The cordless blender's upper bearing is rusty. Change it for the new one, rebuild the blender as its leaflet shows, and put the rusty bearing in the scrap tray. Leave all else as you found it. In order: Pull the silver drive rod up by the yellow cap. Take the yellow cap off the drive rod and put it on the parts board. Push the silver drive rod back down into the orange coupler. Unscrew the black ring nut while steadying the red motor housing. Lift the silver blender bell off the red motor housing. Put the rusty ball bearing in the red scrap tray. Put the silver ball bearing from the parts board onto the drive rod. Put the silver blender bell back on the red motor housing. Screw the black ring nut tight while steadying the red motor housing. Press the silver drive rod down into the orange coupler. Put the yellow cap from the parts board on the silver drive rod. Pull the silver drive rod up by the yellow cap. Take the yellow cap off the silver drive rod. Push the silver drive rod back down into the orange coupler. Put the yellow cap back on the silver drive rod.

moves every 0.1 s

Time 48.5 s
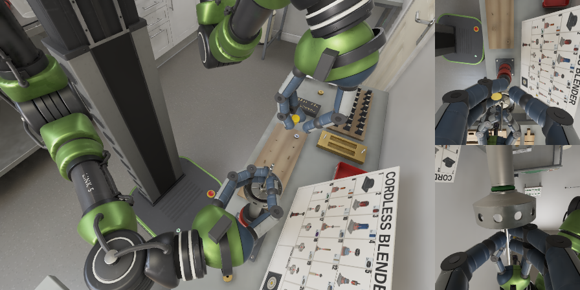C552 R519580292564500577423500564000t500491644i512508645m488508645e418575331 L535565313500600499580499440005t500510646i512494643m488482649e500568380

L536541549500491500500
L532550544501489500500t500499500m500502500
L529556540501487499500i500498501m500505499
L527559538501487499500m500506498
L527560537500487499500i500497501m500507498
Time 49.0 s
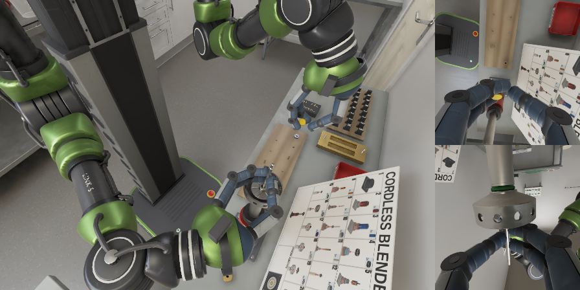C552 R519580292564500577423500564000t500491644i512508645m488508645e418575330 L547585329500600500588500453004t500509646i512495643m488482649e496573400

L527560537500487499500
L527560538500487499500
L527560538500487499500
L527560538500487500500
L527561538500486500500
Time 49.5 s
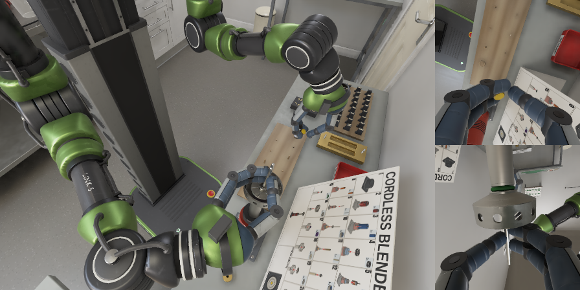C552 R519580293564500577423500564000t500491644i512508645m488508645e418575330 L559610344500600500595500470002t500509646i512495643m488484648e489575413

L527561538500486499500
L526560537500487499500
L525560535500488499500
L523559532500489499500
L518558525500491499500
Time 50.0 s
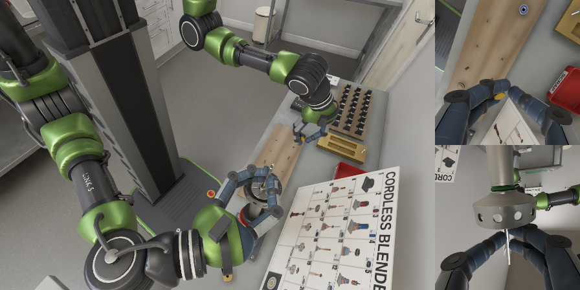C552 R519580293564500577423500564000t500491644i512508645m488508645e418575330 L569634358500600500599500487002t500509646i512495643m488484648e486575416

L512554518500493499500
L506546510
L503536505
L500522502
hold
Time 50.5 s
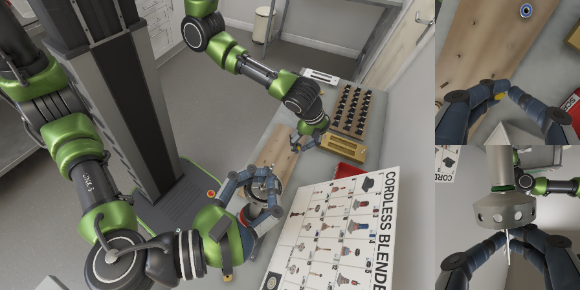C552 R519580292564500577423500564000t500491644i512508645m488508645e418575330 L571650362500600500600500492002t500509646i512495643m488484648e488575415

L499504501
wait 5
L500499500
hold
hold
L499500500
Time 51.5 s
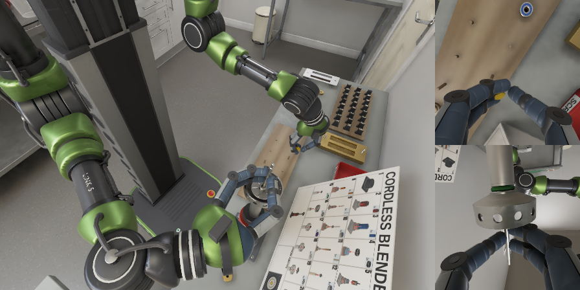C552 R519580293564500577423500564000t500491644i512508645m488508645e418575330 L571651361501600500600499492002t500509646i512495643m488484648e488575415

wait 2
L500501500
L501507500
L502515500
L502520500
L501522500
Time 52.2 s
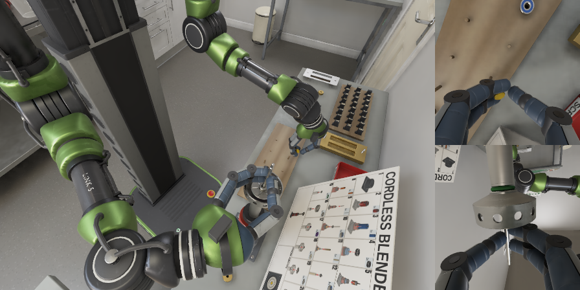C552 R519580293564500577423500564000t500491644i512508645m488508645e418575330 L572655361501600500600499491002t500509646i512495643m488484648e489575414

L500521500
L499519501
L499513501
hold
hold
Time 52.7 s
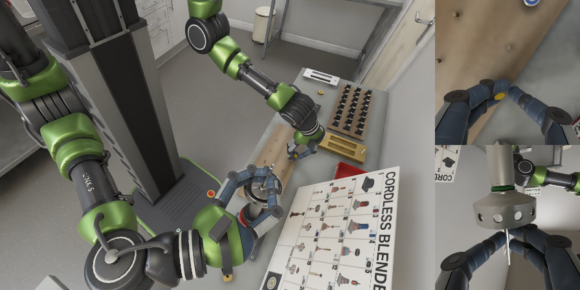C552 R519580293564500577423500564000t500491644i512508645m488508645e418575330 L572662361501600500600499491002t500509646i512495643m488484648e491575412

hold
hold
Li500499501m500502500
Li500499500m500501500
Lm500499500
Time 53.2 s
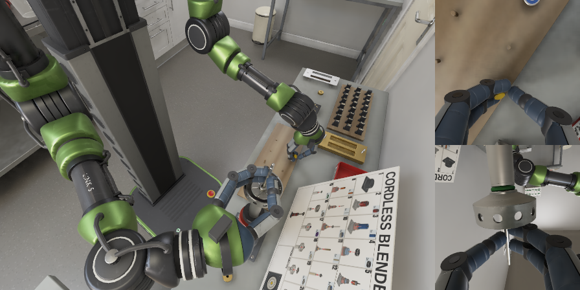C552 R519580293564500577423500564000t500491644i512508645m488508645e418575330 L572662361501600500600499491002t500509646i512496642m488484649e491575412

Li500499500m500500499
hold
hold
hold
Lm500502500
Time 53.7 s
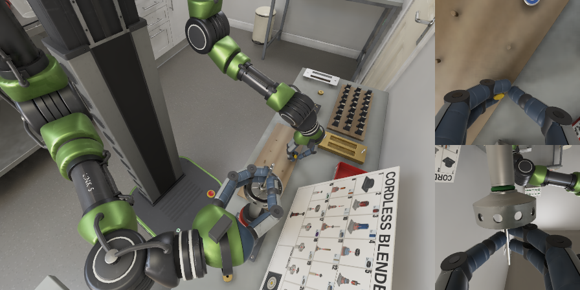C552 R519580293564500577423500564000t500491644i512508645m488508645e418575330 L572662361501600500600499491003t500509646i512496642m488482649e491575412

L500498500i500498501
L500491500m500503500
L500483499
L496479497498499498500m500503499
L491478494496498496500
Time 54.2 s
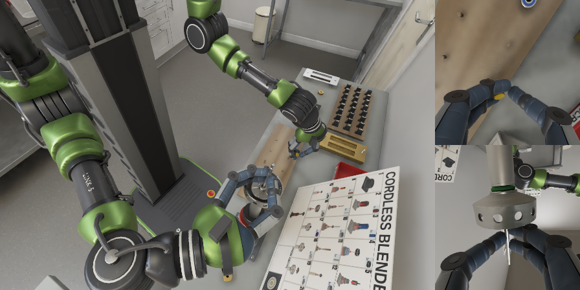C552 R519580292564500577423500564000t500491644i512508645m488508645e418575330 L572657360502600499600498492003t500509646i512496642m488483649e490575413

L485484489493495492500i500497502
L480489483491493490500
L476494480490492488500
L475496478489491487500
L475496477488491486500m500503499
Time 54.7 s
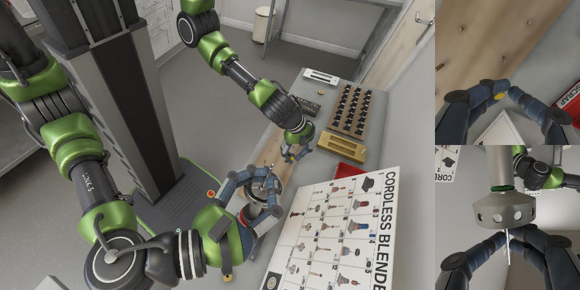C552 R519580293564500577423500564000t500491644i512508645m488508645e418575330 L564653353517598489598483503003t500509646i512495643m488483649e484574420

L474497478488491486500
L474496477488492486500i500497501
L474497478488492487500
L475497477488492487500
L475497477488491487500m500504498
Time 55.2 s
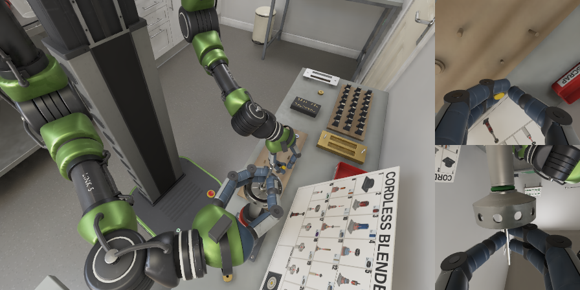C552 R519580293564500577423500564000t500491644i512508645m488508645e418575330 L555652343537590477592466518003t500509646i512495643m488483649e483574425

L475497477488491486500
L476498477488492487500i500497501
L480506481490493489500
L485516486492495492500
L491522492495497495500
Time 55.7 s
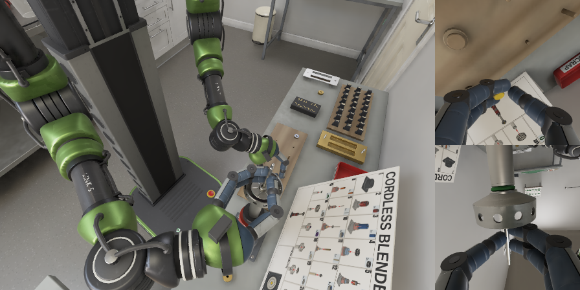C552 R519580292564500577423500564000t500491644i512508645m488508645e418575330 L547654335554579471583455533003t500509646i512495642m488484648e488574420

L495523497
L497516499i500496501
L499509500m500503499
L499503501
Rt500517492m500486494
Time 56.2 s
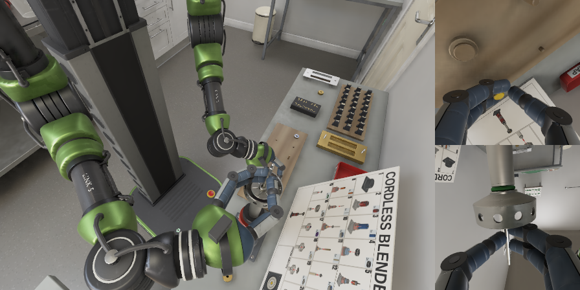C552 R519580292564500577423500564000t500491644i512508645m488508645e418575330 L547659334555578470582455534003t500509646i512495642m488484648e489575416

Li500496502m500504500
hold
hold
hold
hold
hold
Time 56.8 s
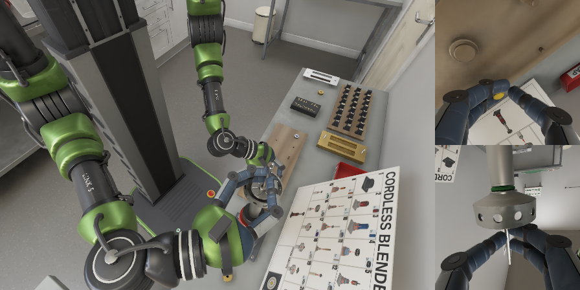C552 R519580292564500577423500564000t500491644i512508645m488508646e418575330 L547659334555578470583455534003t500509646i512494642m488484649e489575416

Lm500504498
L500502500
L500504500
L500505500
L499504501i500497502
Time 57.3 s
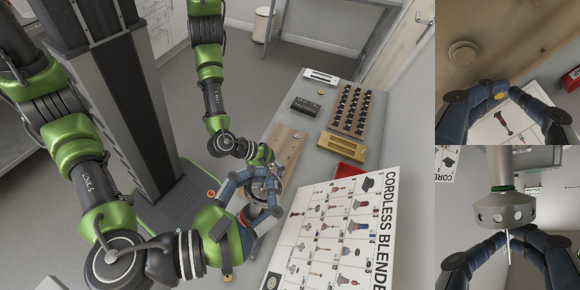C552 R519580292564500577423500564000t500491644i512508645m488508646e418575330 L547661334555578470583455534003t500509646i512493643m488485648e489575415

Rm500485493 L499504501
Lt500501500i500500501m500501500
L499503500i500502499m500499500
L500503501m500499501
L500503501m500499501
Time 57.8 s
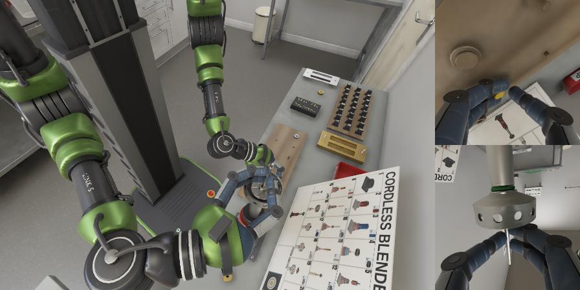C552 R519580292564500577423500564000t500491644i512508645m488508646e418575330 L547662334555578470583455534003t500510646i512494643m488485648e489575414

L500503501
hold
L500499501m500499500
hold
Lm500500499
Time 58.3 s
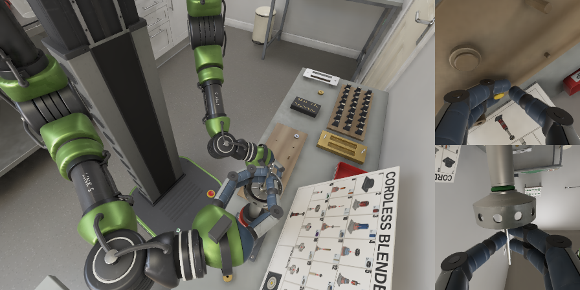C552 R519580292564500577423500564000t500491644i512508645m488508646e418575330 L547662334555578470583455534004t500510646i512495642m488483649e489575414

hold
L499499500m500502499
Li500498501
hold
Lm500503499
Li500504499m500495500
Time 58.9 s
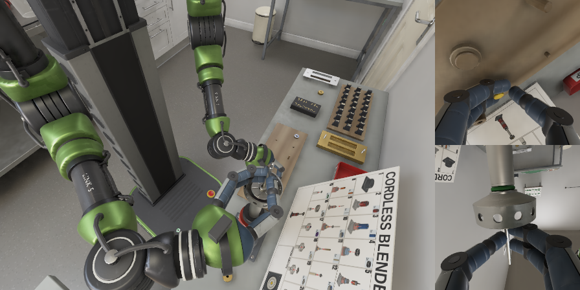C552 R519580292564500577423500564000t500491644i512508645m488508646e418575330 L547662334555578470583455534004t500510646i512495642m488483649e489575414

Li500504500
hold
Li500504500m500496500
Li500502499
Li500501500
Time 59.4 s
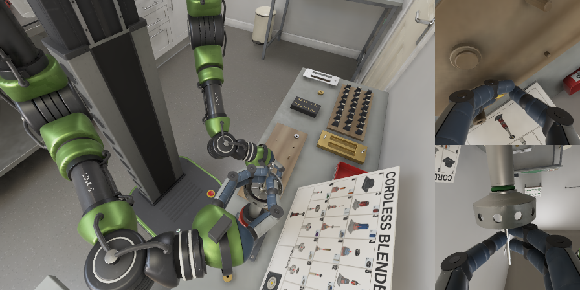C552 R519580292564500577423500564000t500491644i512508645m488508646e418575330 L547662334555578470583455534004t500510646i512500642m488478648e489575414

Li500499499m500498501
Li500499500m500500501
Lm500503501
Lm500504501
hold
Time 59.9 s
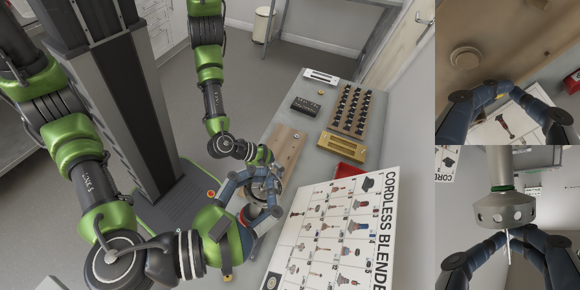C552 R519580292564500577423500564000t500491644i512508645m488508646e418575330 L547662334555578470583455534004t500510646i512499642m488480649e489575414

Lm500502500
Ri500487494m500484492 Lm500500499
Lm500497499
Lt500502500i500499500m500496500
Lt500504499i500499499m500495500
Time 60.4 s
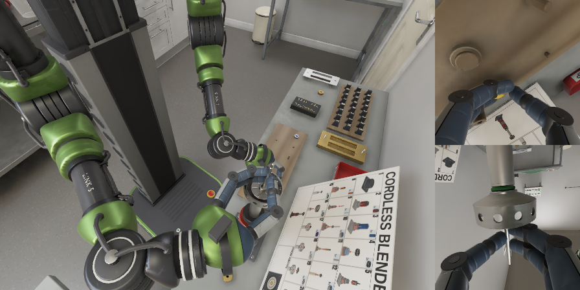C552 R519580292564500577423500564000t500491644i512509645m488508646e418575330 L547662334555578470583455534004t500511646i512499642m488480649e489575414

Lm500493501
Lt500504499m500492501
Lt500506500i500500501m500492502
Lt500507501m500492502
Lt500507501m500492502
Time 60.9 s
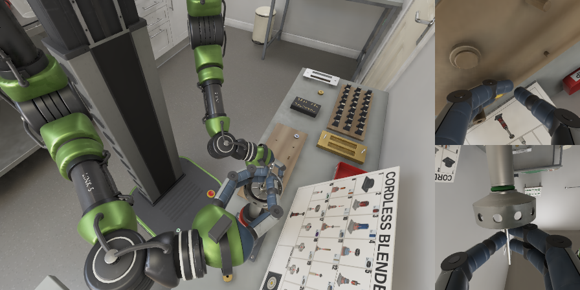C552 R519580293564500577423500564000t500491644i512509645m488508646e418575330 L547662334555578470582455534013t500518645i512499642m488477649e489575414

Lt500504500m500492501
Lt500502500
hold
Lm500492501
hold
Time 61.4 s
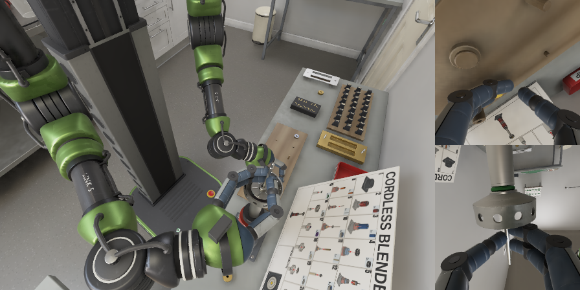C552 R519580292564500577423500564000t500491644i512509645m488508646e418575330 L547662334555578470582455534017t500522646i512499642m488477648e489575414

Lm500492501
Lm500492501
Lm500492501
Lm500492501
L499500502
L498498502
L498497502
L498493502m500494501
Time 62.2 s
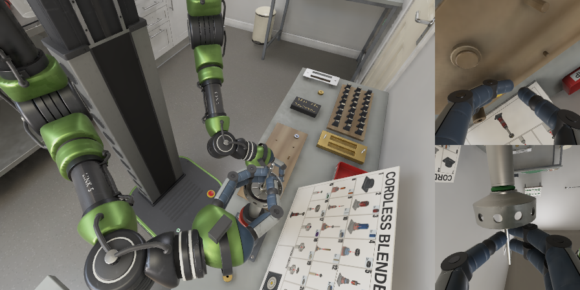C552 R519580292564500577423500564000t500491644i512509645m488508646e418575330 L546661334555578470583455534019t500522646i512499642m488473648e489575414

L499485501m500497501
L499476500501501500500
L498467500504505502500m500501499
L496460498507509505500m500500499
L494455498510514508500m500499499
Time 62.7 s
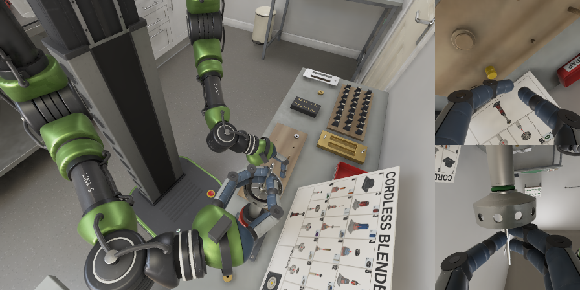C552 R519580292564500577423500564000t500491644i512509645m488508646e418575330 L546652334552580471585456529020t500522646i512499642m488471648e488574421

L493452496511517509500m500499499
L494450496512519509500m500500499
L494450496513519509500
L494450496513519510500m500501499
L493450496514519510500
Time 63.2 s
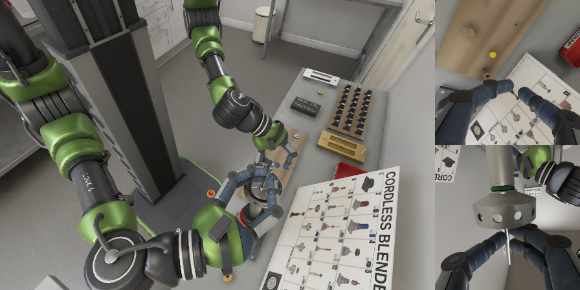C552 R519580292564500577423500564000t500491644i512509645m488508646e418575330 L543633333533591475594466500020t500522646i512499642m488470647e485573429

L493450496514519510500
L493450495514520510500
L493450495513520510500
L493450495513520510500
L493447494513519510500
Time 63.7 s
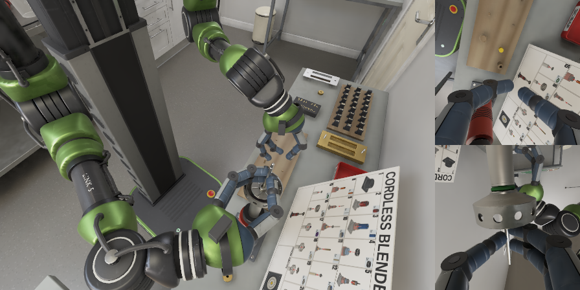C552 R519580292564500577423500564000t500491644i512509645m488508646e418575330 L540614331514598486594482471020t500522646i512499642m488471647e485574424

L492444492513519510500
L489439487512518508500
L487435483509516506500
L486432477506513504500
L487432474503510502500
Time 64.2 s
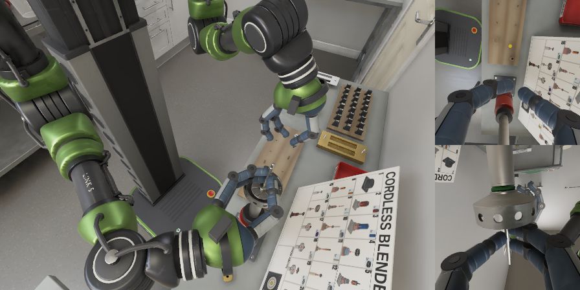C552 R519580292564500577423500564000t500491644i512509645m488508646e418575330 L536590325502600498585497448020t500522646i512499642m488471647e492574407

L486433471502508501500
L484436469501507501500
L481442464500506501500
L477451459500505501500
L474464454500504500500
